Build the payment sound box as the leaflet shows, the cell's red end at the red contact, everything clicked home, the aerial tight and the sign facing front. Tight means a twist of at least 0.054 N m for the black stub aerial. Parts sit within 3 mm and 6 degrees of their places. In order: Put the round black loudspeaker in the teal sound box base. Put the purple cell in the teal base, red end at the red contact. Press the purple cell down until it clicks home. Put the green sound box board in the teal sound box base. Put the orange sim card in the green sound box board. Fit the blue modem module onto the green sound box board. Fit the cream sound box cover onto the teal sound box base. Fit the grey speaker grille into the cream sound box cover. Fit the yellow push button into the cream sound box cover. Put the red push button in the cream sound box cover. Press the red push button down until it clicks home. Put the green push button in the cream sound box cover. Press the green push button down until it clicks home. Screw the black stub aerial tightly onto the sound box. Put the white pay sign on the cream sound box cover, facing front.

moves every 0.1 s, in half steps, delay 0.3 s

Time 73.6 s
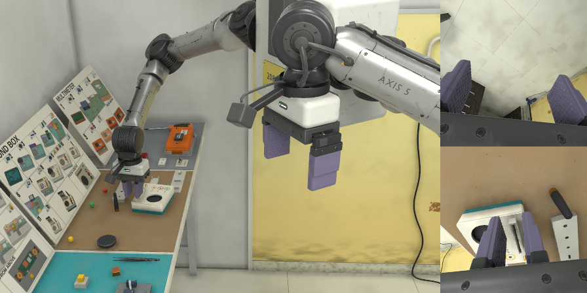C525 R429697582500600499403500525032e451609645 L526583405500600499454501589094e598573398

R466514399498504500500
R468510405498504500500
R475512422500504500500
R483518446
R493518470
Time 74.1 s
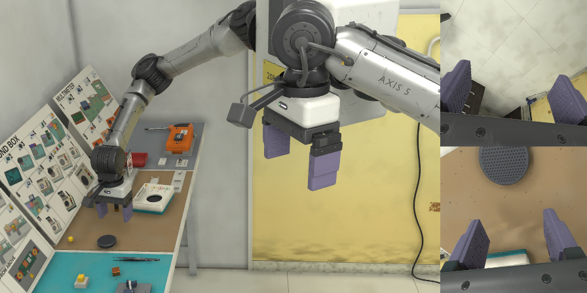C525 R419701557500600498404500529067e444619623 L526583405500600499454501589094e598573398

R498510490
hold
hold
R500500500
R500508500
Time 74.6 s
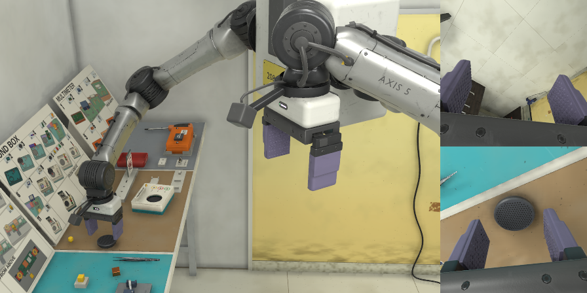C525 R416704547500600499405500530067e443622615 L526583405500600499454501589094e598573398

R498522500
R498530500
R500530498
R502520500
R500510502
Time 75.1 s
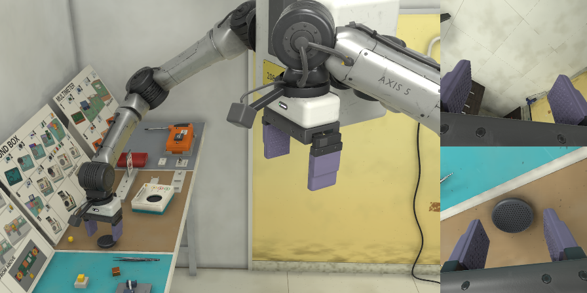C525 R416707547500600499405500530067e444624613 L526583405500600499454501589094e598573398

hold
hold
R500500498500500502477
hold
hold
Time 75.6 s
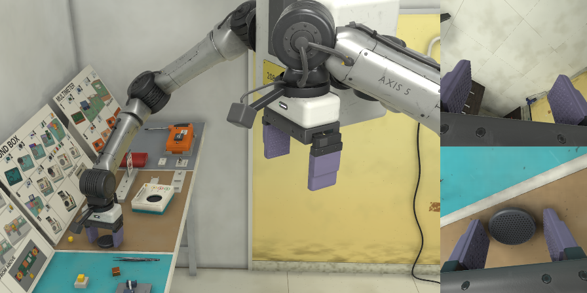C525 R416711547500600499405500530067e445625612 L526583405500600499454501589094e598573398

hold
hold
hold
hold
hold
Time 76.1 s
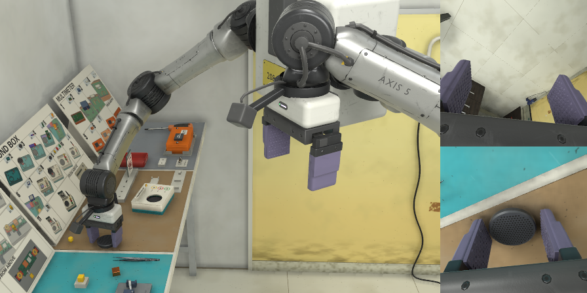C525 R416711547499600499405500530053e445625612 L526583405500600499454501589094e598573398

hold
R500500500500500500490
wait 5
R506484510
R514468522e493476534
R529464548500498500500
R543470567500496498500
R555478581
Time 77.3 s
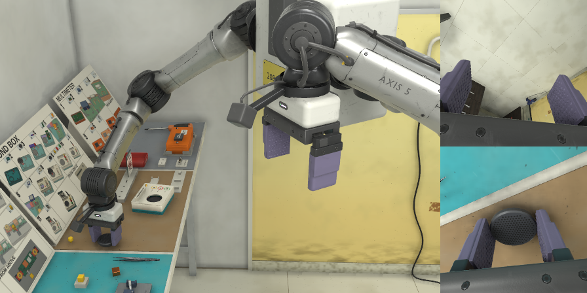C525 R417708549499600499405499530052e444623616 L526583405500600499454501589094e598573398

R555480585500496498500
R551480585500496500500
R551478585500496500500
R551478587500496498500
R549478585500496498500
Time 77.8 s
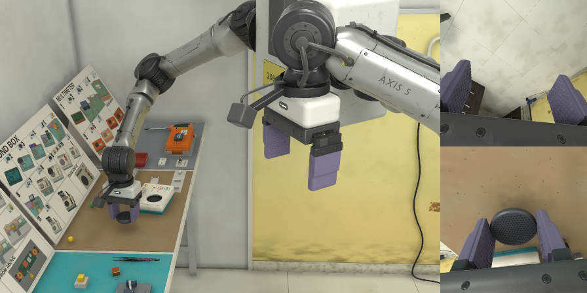C525 R430701568499600499404500527052e449616637 L526583405500600499454501589094e598573398

R547484583502496500500
R543492573500496500500
R531510547
R514524522
R504524504
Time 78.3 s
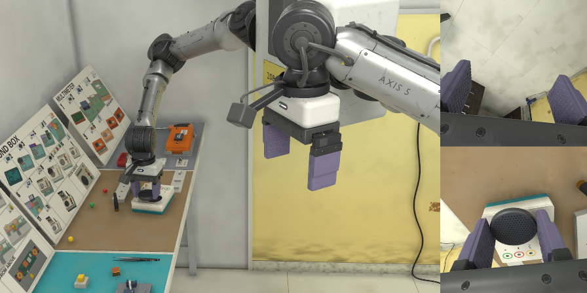C525 R443696589499600499403500524052e457605655 L526583405500600499454501589094e598573398

R500512500
hold
R500502500
hold
hold
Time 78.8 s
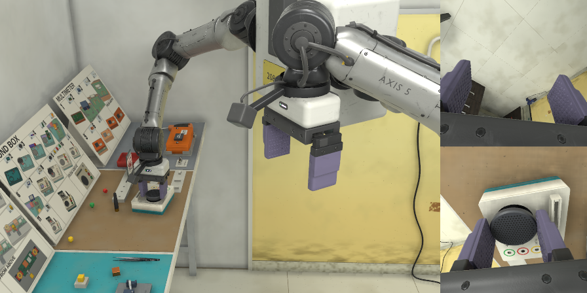C525 R445700592500600498403500523052e459606656 L526583405500600499454501589094e598573398

hold
R498502500
R498508502
R500510502
R500510502
R500506500
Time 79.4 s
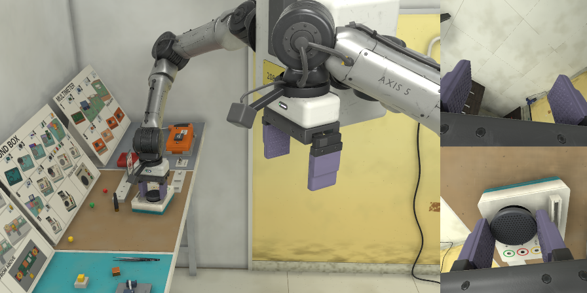C525 R445701592500600498403500523052e459606656 L526583405500600499454501589094e598573398

hold
hold
hold
R500504500
R500508500
R500512500
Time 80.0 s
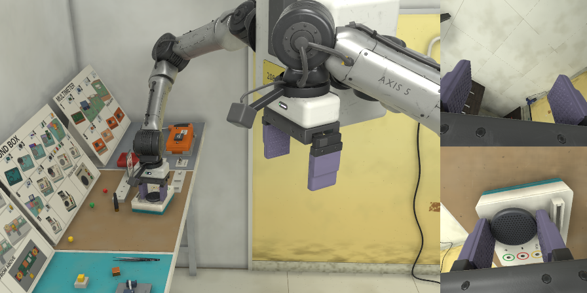C525 R445703592500600498403500523052e459607655 L526583405500600499454501589094e598573398

R500512500
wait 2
R500508500
R500506500502500500514e494498494
R500506500502500500508
hold
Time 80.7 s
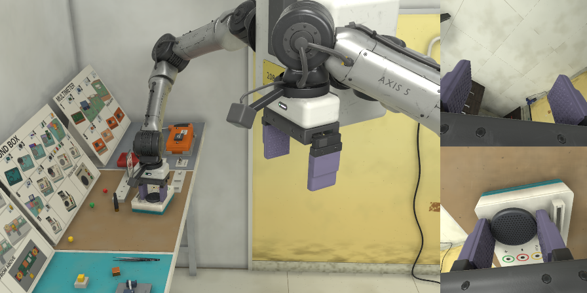C525 R445703592500600499403500523052e459608655 L526583405500600499454501589094e598573398

hold
R502500500
R502480500
R498456496
R476446482
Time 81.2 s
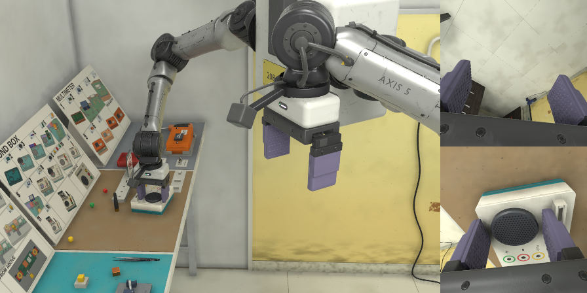C525 R444703592500600499403500523060e458607655 L526583405500600499454501589094e598573398

R451456463500502500468
R433482443
R423502431498504500500
R417512429
R413512429500504500500
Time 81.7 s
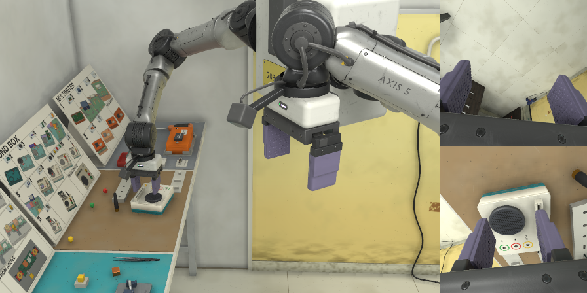C525 R436694586500600499403500524042e455605652 L526583405500600499454501589094e598573398

R413514429500504500500e461528417
R411516427500504500500
R411516427500504502500
R415514427500504502500
R417514431500504502500
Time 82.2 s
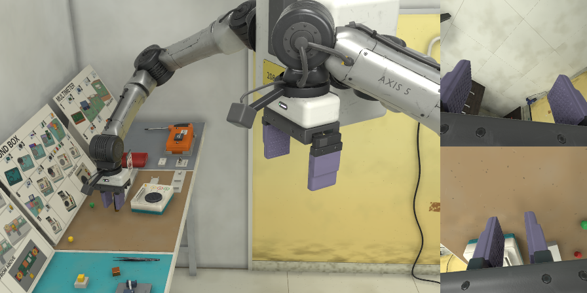C525 R412698566500600499404501528028e445613632 L526583405500600499454501589094e598573398

R421516437500504500500
R439522453
R461524469500502502500
R482518486
hold
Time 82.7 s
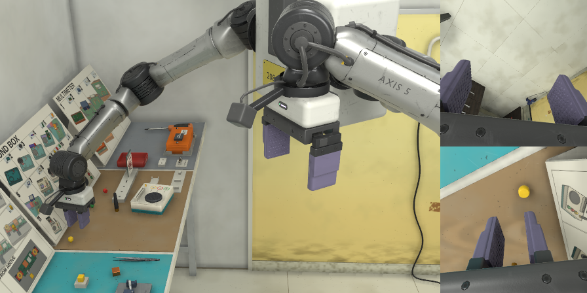C525 R394702551501600499405501531028e440619608 L526583405500600499454501589094e598573398

hold
hold
R498516500
R496528500
R498534498
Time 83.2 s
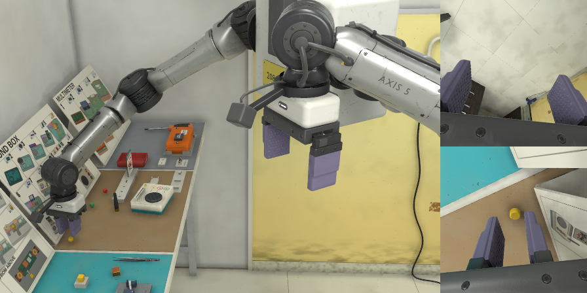C525 R391704549500600499405500531028e440621603 L526583405500600499454501589094e598573398

R498528498
R500518500
hold
hold
R500498500500500500472
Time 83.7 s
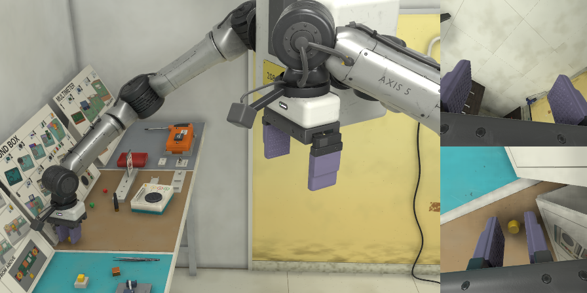C525 R391710549500600499405500531028e442624598 L526583405500600499454501589094e598573398

hold
hold
hold
hold
hold
hold
